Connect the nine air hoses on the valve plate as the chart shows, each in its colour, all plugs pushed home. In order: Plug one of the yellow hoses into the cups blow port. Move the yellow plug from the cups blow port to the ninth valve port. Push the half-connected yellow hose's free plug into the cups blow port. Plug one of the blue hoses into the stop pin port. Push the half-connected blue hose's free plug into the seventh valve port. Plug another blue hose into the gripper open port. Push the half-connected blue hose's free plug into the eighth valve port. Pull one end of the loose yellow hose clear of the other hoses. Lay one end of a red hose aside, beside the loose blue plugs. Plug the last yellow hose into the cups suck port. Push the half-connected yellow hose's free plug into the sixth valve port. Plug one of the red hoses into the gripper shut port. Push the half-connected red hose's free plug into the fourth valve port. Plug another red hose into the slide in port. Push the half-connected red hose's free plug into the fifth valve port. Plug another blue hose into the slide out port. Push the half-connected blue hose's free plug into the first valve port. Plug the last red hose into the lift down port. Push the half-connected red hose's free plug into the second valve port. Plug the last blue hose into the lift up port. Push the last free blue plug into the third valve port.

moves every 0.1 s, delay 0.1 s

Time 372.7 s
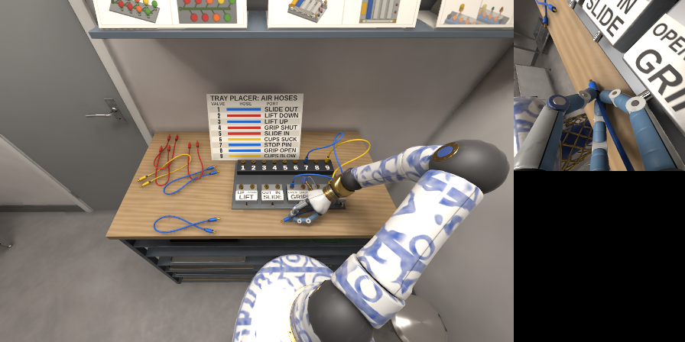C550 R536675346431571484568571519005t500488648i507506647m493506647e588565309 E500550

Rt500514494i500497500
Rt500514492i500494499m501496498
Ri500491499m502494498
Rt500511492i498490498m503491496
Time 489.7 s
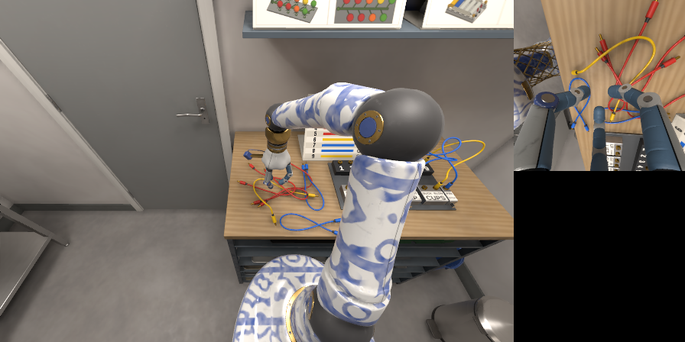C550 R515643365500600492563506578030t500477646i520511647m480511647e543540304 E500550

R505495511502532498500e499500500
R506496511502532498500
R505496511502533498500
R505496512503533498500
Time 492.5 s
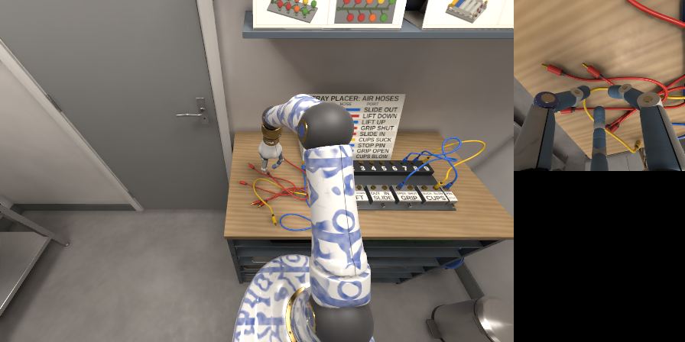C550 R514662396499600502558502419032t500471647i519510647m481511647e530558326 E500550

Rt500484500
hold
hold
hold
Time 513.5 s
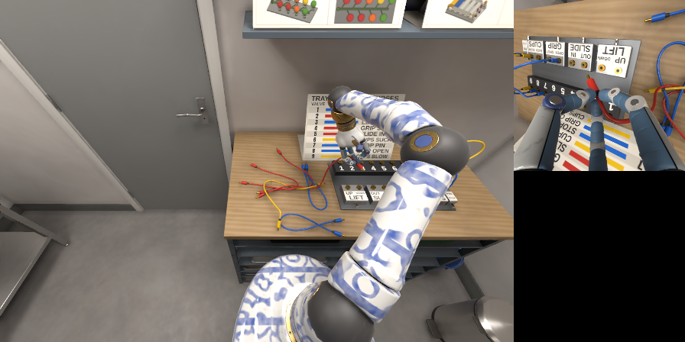C550 R589639382541589480419546537006t500486646i508503646m490501647e579565317 E500550

R500500497
R501505482500503500500e508495489
R502509466500505500500
R503512459500506500500
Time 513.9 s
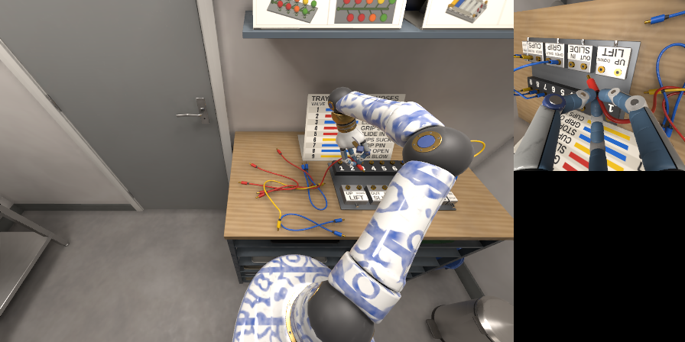C550 R589641377541589479420546539006t500486646i508503646m489501647e582562312 E500550

R503514459499505499500
R502518461498504498500t500504501i495501498
R503520463497501496500i492502497e505494487
R500499502500500500500t500502500i490502496e500500501
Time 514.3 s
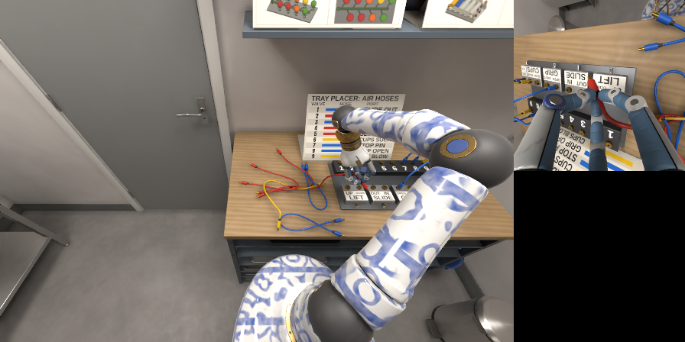C550 R590647360542587476424548543006t500487647i508503646m489502647e584557305 E500550

Ri488502495
Ri488501495m507500497
Ri488500494m512500495
R500499499i489498495m513501495
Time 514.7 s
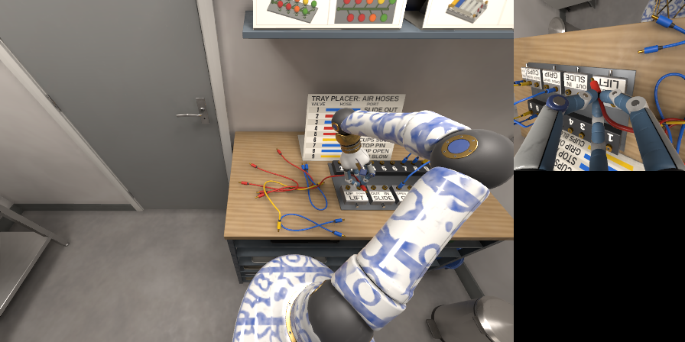C550 R590646362542588476423548543006t500488646i507506647m489504648e583558306 E500550

Ri490497495m513501495
R500504494499500499500i490496495m513501495
R500510483498500498500i491495495
R500517474497499496500i491494495
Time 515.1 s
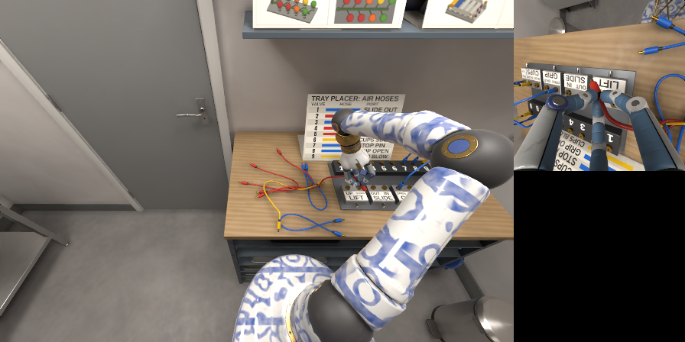C550 R590647360542587476424549543006t500488646i508506647m489505647e583557306 E500550

R501523469496497493500i492493495
R502528469495494491500e501504503
R502530471495492491500
R504534476495490491500
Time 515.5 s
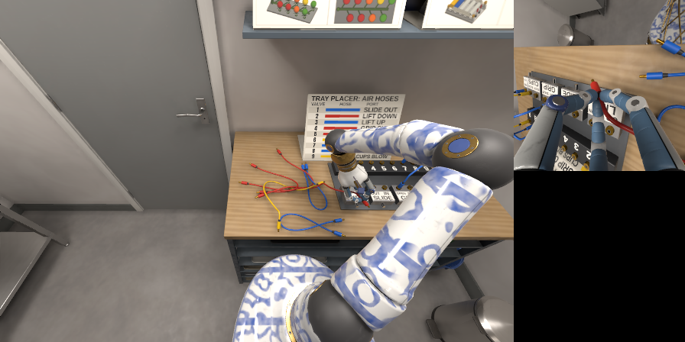C550 R591658348553581474427559535005t500488646i508504647m490503647e583558306 E500550

R505537482496489491500
R506534488497489492500
R505527492498491494500e504519515
R503517496499494497500
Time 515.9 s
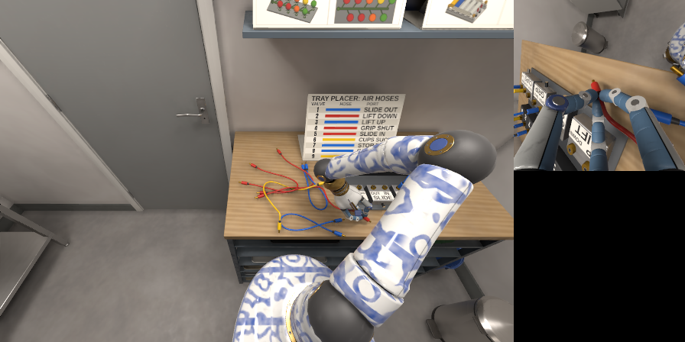C550 R594672340566572479431569521005t500488646i508504647m490503647e584565314 E500550

R501507499499497499500
R500501500
hold
hold
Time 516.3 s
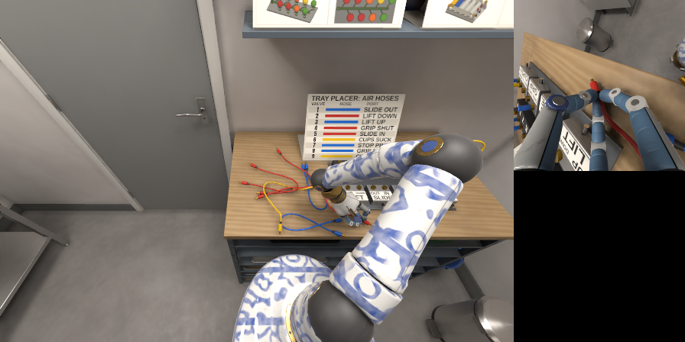C550 R594675340568571480431571517005t500488646i508504647m490503647e584567315 E500550

hold
hold
hold
hold
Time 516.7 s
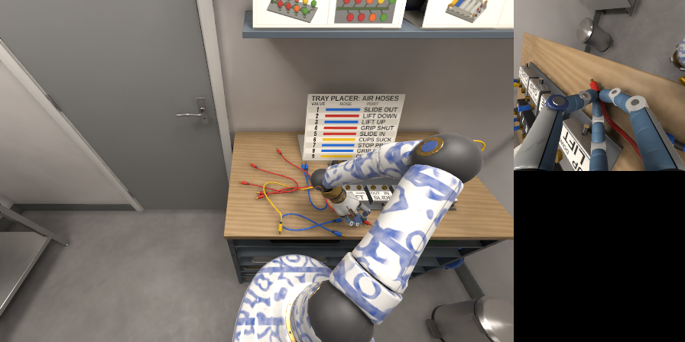C550 R594675340568571480431571517005t500488646i508504647m490503647e584567315 E500550

hold
Rt500498500i504503500m498504499
Rt500493500i510507500m492507499
Rt500487500i517511499m486512498
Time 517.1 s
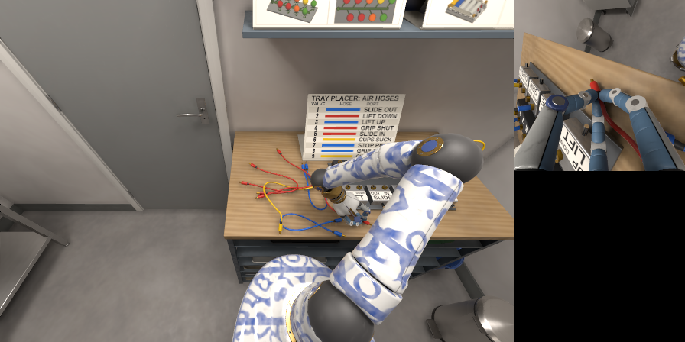C550 R594675340568571480431571517007t500487646i510505646m489504647e584567315 E500550

Rt500486500i517511499m484511499
Ri510506500m490506500
Ri504502501m496501501
Ri500499501
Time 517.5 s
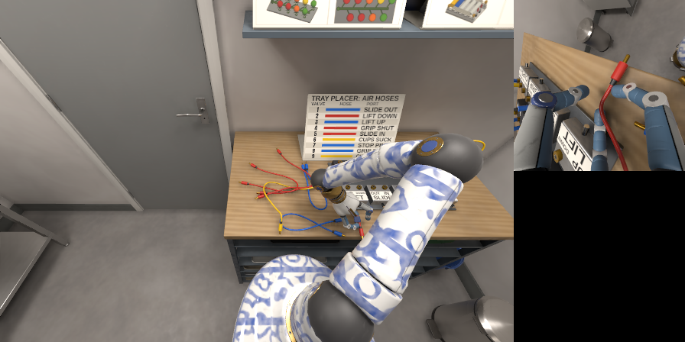C550 R594675340568571480431571517041t500473646i525515646m476515645e584567315 E500550

Rm500499501
Ri499499500
Ri499499500
hold
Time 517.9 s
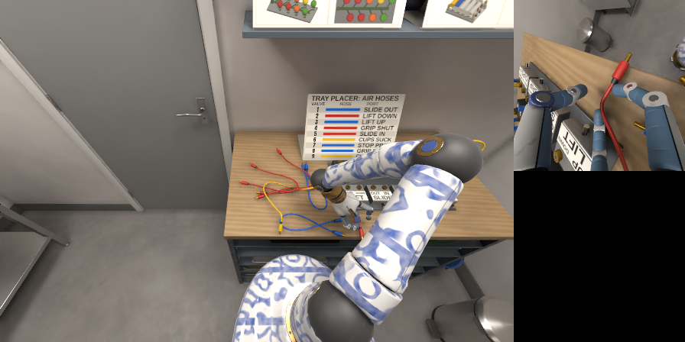C550 R594675340568571480431571517041t500472646i525515646m476514647e584567315 E500550

R500497500t500502500i498498500m502499500
R497481500502502501500t500504500i496497500m504497500
R493465501505505504500
R484464502510509508500t500502499i496497498m504497498
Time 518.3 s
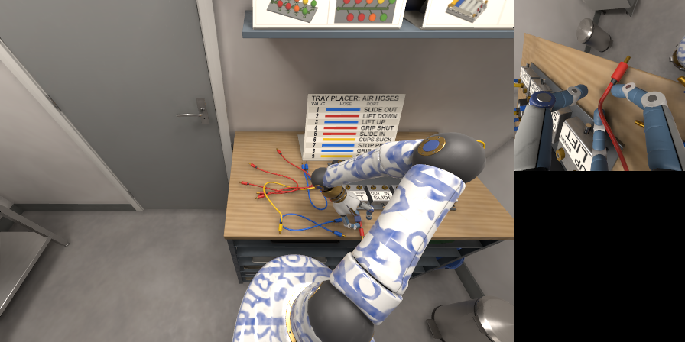C550 R593670340567572481431569520035t500475646i522513647m478513647e582560310 E500550

R477473504513514512500t500513495i483490492m517490492e496474471
R475481506514517514500t500502500i496498499m504498499e500481474
R477485506514518514500t500510496i487493494m514493494e501485476
R477487505513519514500t500494503i508505504m492505504
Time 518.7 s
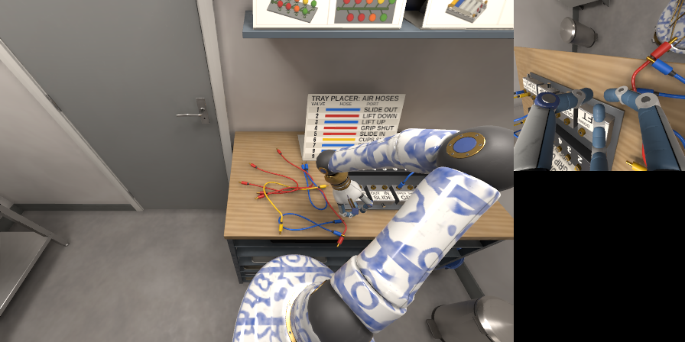C550 R584659342550585484427551546015t500482644i513507643m488507643e581551299 E500550

R476487504512519515500
R474487505511520516500
R473487505510521516500
R474487505508521516500
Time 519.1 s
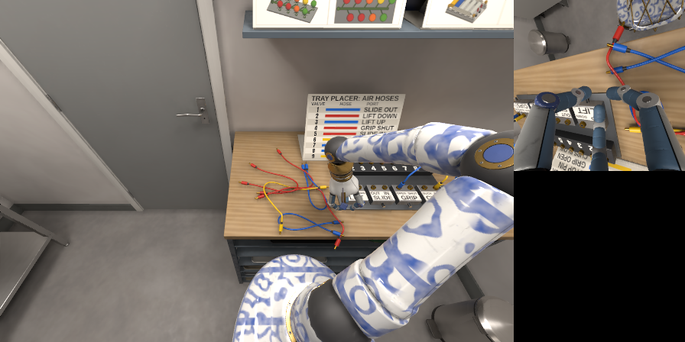C550 R572654345527595488436527572028t500477646i519511646m481511646e580546291 E500550

R476488505507520516500e507499485
R481490505505517513500e509501488
R486493503503513510500e507502492
R492497502501507506500e504501496
